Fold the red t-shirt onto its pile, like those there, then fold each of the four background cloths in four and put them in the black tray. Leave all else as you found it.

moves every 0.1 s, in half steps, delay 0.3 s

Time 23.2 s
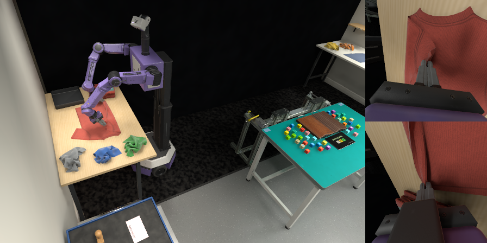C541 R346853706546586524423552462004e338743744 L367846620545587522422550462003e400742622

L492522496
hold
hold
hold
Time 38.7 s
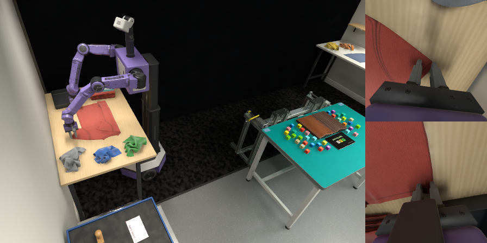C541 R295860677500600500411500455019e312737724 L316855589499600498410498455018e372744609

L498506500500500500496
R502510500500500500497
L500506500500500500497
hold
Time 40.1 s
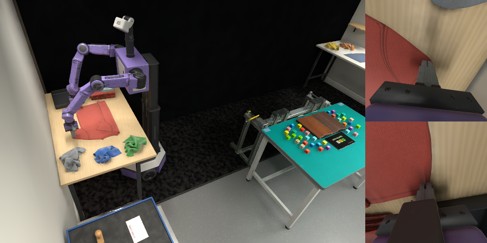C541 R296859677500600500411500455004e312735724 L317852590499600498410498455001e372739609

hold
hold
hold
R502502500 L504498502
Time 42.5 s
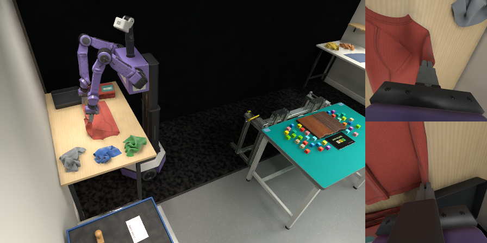C541 R308847684479597489414476456004e321713718 L351825608477596486414473457001e388695624

R522516509493500514500e476536543 L557538529493500512500e482522499
R520518509493500514500 L557540529493500512500e479530481
R520520509493500512500 L555544527493500512500e474540467
R518520509493500512500 L551544527493500512500e470548464
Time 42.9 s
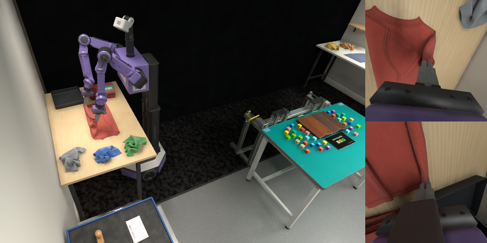C541 R311849686472595485416468457004e316718727 L361829613470594483416466458001e386696626

R518520509494500510500 L547546526494500510500e468558466
R518520509494500510500 L545544526494500510500e468564468
R517518511494500510500 L543546524496500510500e467574470
R517520511496500510500 L539550524496500510500e465580474
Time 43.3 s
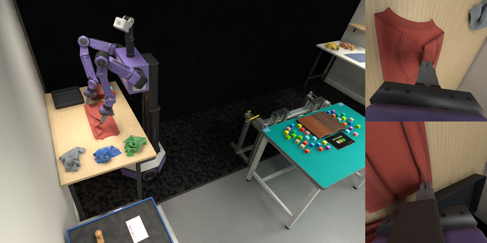C541 R314851687465592482418460458004e313724731 L370836618464591479418458460001e381704620

R516522509496500510500 L537552524496500510500e467588478
R514522507496500508500 L533552522496500508500e473588479
R512520507496500508500 L529548519496500508500e479580479
R510518504496500506500 L523542513e487566483
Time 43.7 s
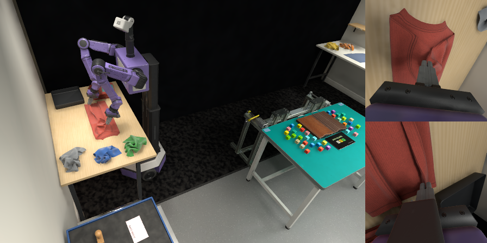C541 R317854689460589479420455460004e312730733 L377844622459588477421453461001e375718616

R506516502 L520534509498500504500e493554486
L512522505
L506514502500500502500
hold
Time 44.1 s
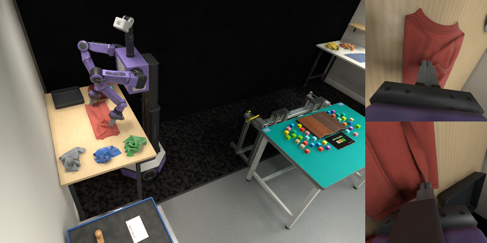C541 R319856689457587477422451461004e311735734 L382850625456586475423449462001e372730613

hold
R502506500
hold
hold
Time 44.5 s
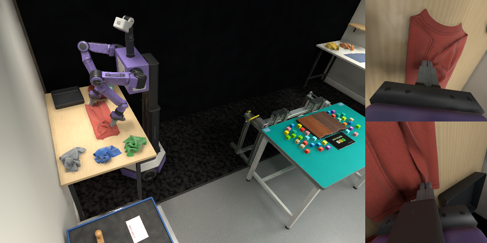C541 R319857689457587477422451461004e311735734 L382851625455586475423449462001e372733612

hold
R502506500 L500504498
hold
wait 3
L502506500
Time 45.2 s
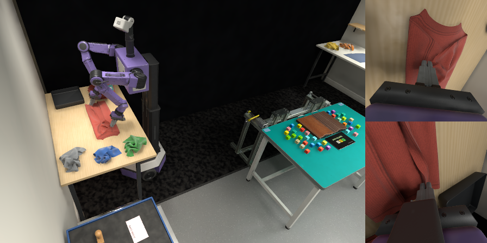C541 R319857689457587477422451461004e311735734 L382851625455586475423449462001e372732612

L508506502e500506496
R502506500 L516508505e501512488
R504506500 L520506507e503516482
L522506507e503518484
R504508502 L520504505e500512492
L520506507e498514500
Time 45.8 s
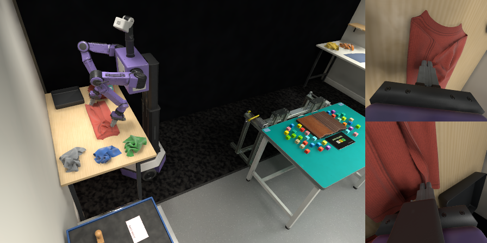C541 R319857689457587477422451461004e311735734 L384851625455586475423449462001e372734610

hold
hold
L502506500
hold
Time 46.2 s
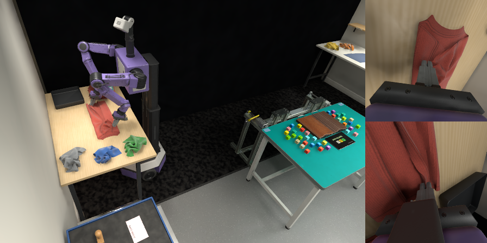C541 R320857690457587477422451461004e311736734 L387851626455586475423449462001e372736610

hold
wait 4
R498506500500500500516 L500506500500500500518
hold
hold
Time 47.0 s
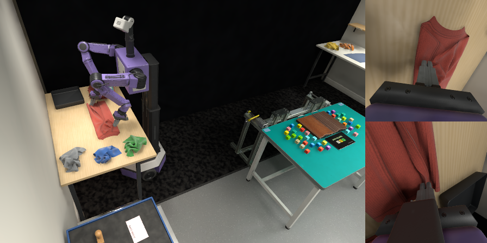C541 R320857690457587477422451461004e311736734 L388851626455586475423449462001e372736610

hold
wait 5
Le502502492
Le507504476
Le514510461
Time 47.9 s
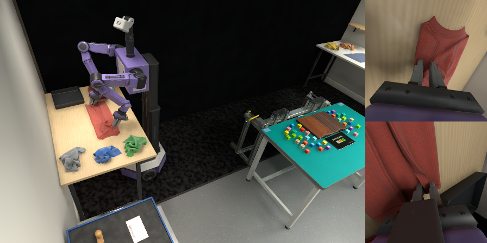C541 R320857690457587477422451461020e311736734 L388851626455586475423449462019e372736610

Le516510455
R500504500502500496500 L500504500
R498502500504500492500 L500502500500500498500
R496500500509500486500 L498500500502500496500
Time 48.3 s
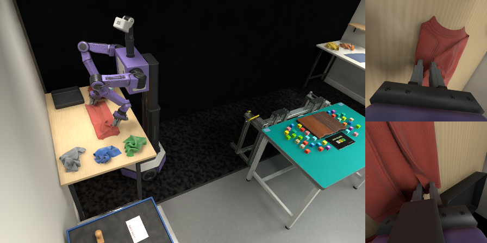C541 R320857690457587477422451461020e311736734 L388851626455586475423449462019e374738604

R496500498511500481500 L498500500504498494500
R494500498513500477500 L496498498504498492500
R494502496515500473500 L494498496506498492500
R494502498517500471500 L492496494506498490500e522466467
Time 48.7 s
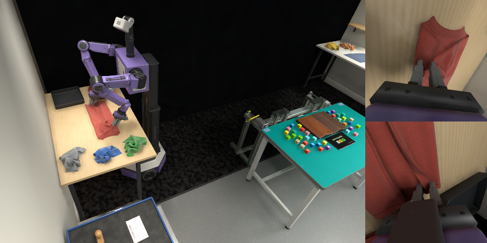C541 R319856690463591480419458459020e312731733 L388850627457587475422451461019e376736601

R496504498517500471500 L490494496509496488500
R498504500517500471500 L488492495509496488500
R496506494515500473500e547460408 L488492495511494487500
R494508492513500475500e505498488 L486492495511494487500
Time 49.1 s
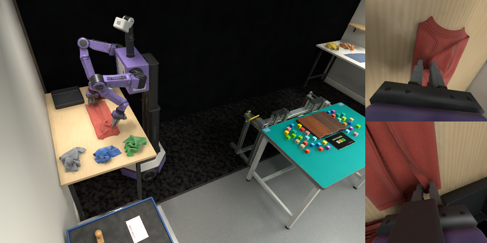C541 R319856690479597489413477456020e315722725 L386849626463590478420457459019e379731596

R496508496513502473500e469532563 L486492495511492487500
R502512504516500469500e458548584 L480492495511490487500
R504514508516500467500 L474490493513488485500
R506514504516498469500 L471490489513486483500
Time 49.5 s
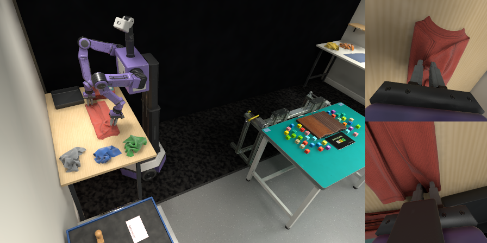C541 R319856689495600498411494455020e317720720 L384846624471594483419466453019e384724592

R506510500511500477500 L473490485515484483500
R508508500507500484500 L473494485515484483500
R512508505 L471496487513484483500
R518506509 L468498490511484483500e492468538
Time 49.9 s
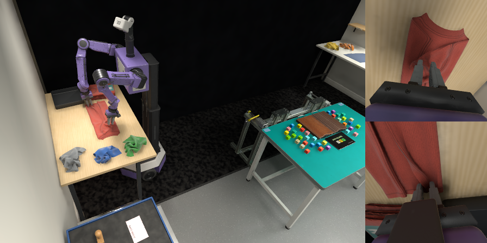C541 R320856690513599507412515455020e313729729 L379843623482597488420478444019e388716591

R525506515 L466498490511484483500e483468551
R529504517 L464498490511484485500e481474553
R529504517 L463500488509484488500e488486531
R527506515 L463502488506482492500e500502500
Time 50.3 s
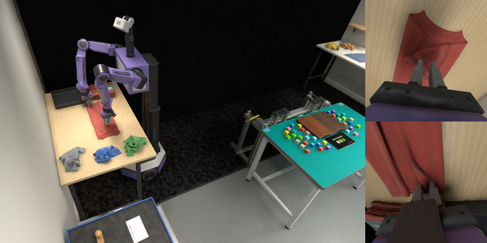C541 R323856691516598508412518456020e312729730 L373842621493600494424491436019e387710596

R521504511 L466506490504482494500e507510476
R516498507500500504500 L466508490502484496500
R514488507498500506500 L466508490502484498500e510522464
R512480507498500508500 L467508488500484500500e516530453
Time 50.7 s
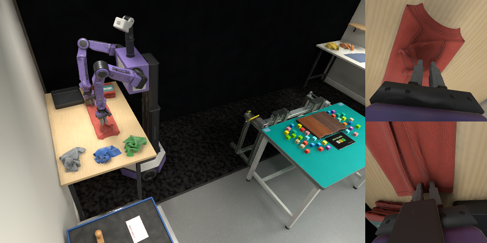C541 R327856694516598508412518456020e313727730 L366841619499600497431498428019e387709599

R510476504496500508500 L469508488500484502500e518530453
R508476504496500508500 L475508487498486502500e514524467
R506480502496500506500 L479508489498490502500
R504486502498500506500 L484508493500492502500
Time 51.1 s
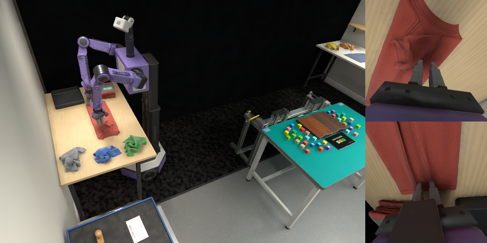C541 R329853695512599506412513455020e315721728 L360841617500600498438499422019e389714591

L490506498500496500500
hold
hold
hold
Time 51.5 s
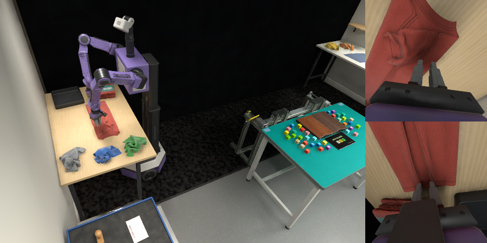C541 R330849695508600504411509455020e317716727 L357841615500600498442498418019e390716589

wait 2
L502508502
L504508508
L506508508
L504506506500502500500
hold
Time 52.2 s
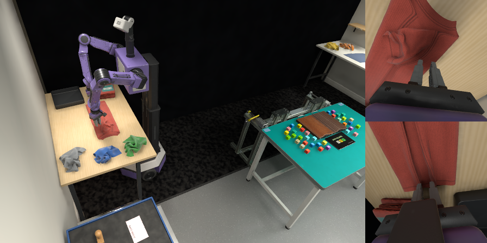C541 R330849695508600504411509455020e317716727 L357842616500600497442498418019e389716589

L500506502
hold
hold
L500512500500496500500
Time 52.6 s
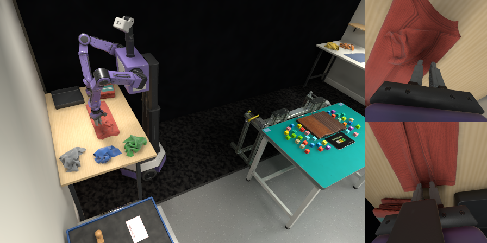C541 R330849695508600504411509455020e317716727 L358842617500600497442498419019e389716590

L500518500500494500500
L502530502500492500500
L502538502502490500500
L502546504
L504550508500494500500
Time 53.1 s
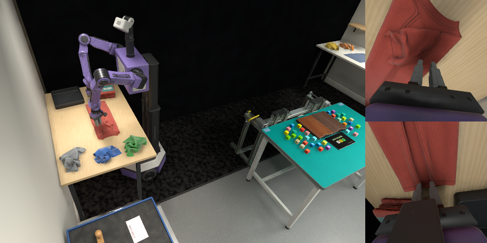C541 R330849695508600504411509455020e317716727 L357843617500600497443498418019e388717590

L505544514
L509530520500496500500
L517516529500496500500
L524510537500494500500
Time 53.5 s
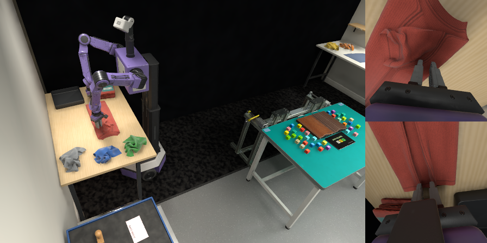C541 R330849695508600504411509455020e317716727 L358850618500600498447499415019e384723591

L530508544500494500500
L532506544500492500500
L534504544500492500500
L534504544500494500500
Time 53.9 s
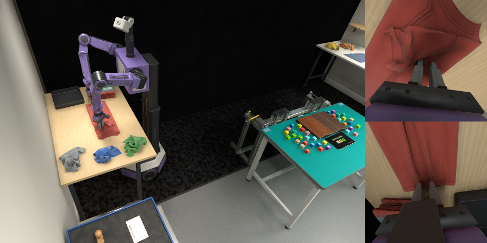C541 R330849695508600504411509455020e317716727 L361852623501600498450498414019e382723595

L534504544500494500500
L536506544
L532506540500494500500
L526504533500494500500
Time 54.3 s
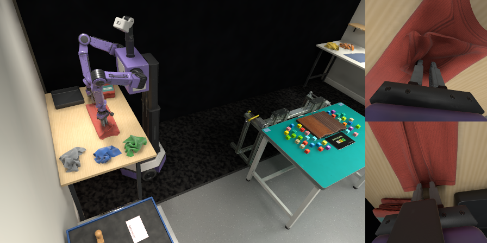C541 R330849695508600504411509455020e317716727 L367852630501600498453498412019e380723599

L521494527500494500500
L515482521
L513468515500494500500
L510460508500492500500
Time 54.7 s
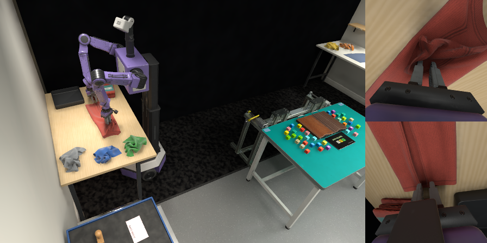C541 R330849695508600504411509455020e317716727 L372852637501600498457498410019e379724600

L504460502502490500500
L500464494502486500500
L495468484500482500500
L493470474500478500500
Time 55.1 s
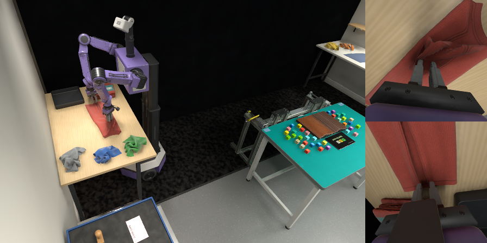C541 R330849695508600504411509455020e317716727 L374845639501600498460498408019e381718599

L492474468500476498500
L492480466500474498500
L492486468500478500500
L491492472500482500500
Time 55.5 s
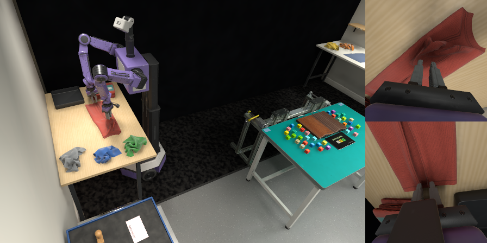C541 R330849695508600504411509455020e317716727 L373838636501600498471498404019e387712596

L495498482500488500500
hold
L498504498
hold
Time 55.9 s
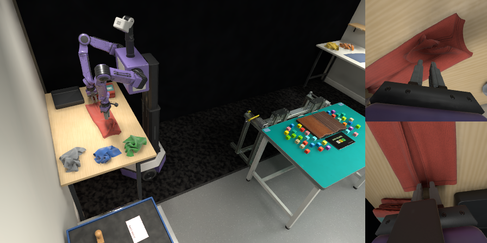C541 R330849695508600504411509455020e317716727 L371835631501600499483499401019e391710592

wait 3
L500506498
L498506496
hold
hold
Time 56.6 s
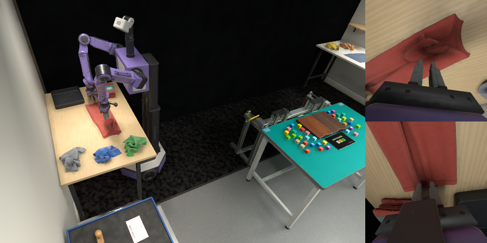C541 R330849695508600504411509455020e317716727 L371835630501600498485499401019e391710592

L500504498
hold
hold
L504506500500494500510
L506506502500488500500
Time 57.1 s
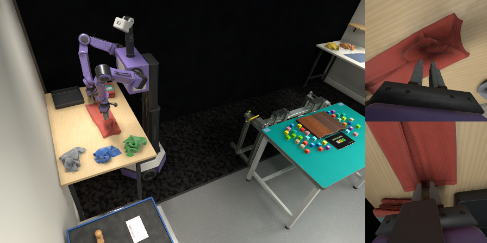C541 R330849695508600504411509455020e317716727 L371835629501600498485499401019e392709591

L510508500500480500500
L514508501500474500500
L516508501500468500500
L520508503500464500500
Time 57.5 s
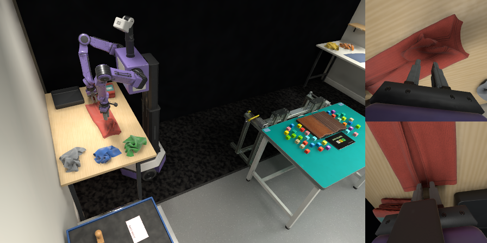C541 R330849695508600504411509455020e317716727 L371835629501600498489499401029e392710591

L520508503500462500500
L520510503500460500500
L520512501500460500500
L520512503500460500500
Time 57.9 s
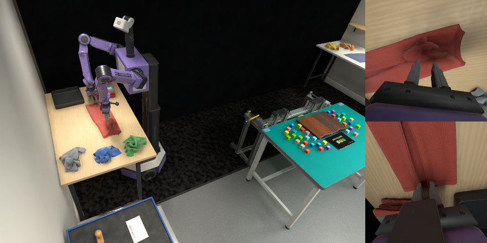C541 R330849695508600504411509455020e317716727 L374835629502600499509499400029e393711589

L518512501500460500500
L516510503500460500500
L516512503500460500500
L516512503500460500500
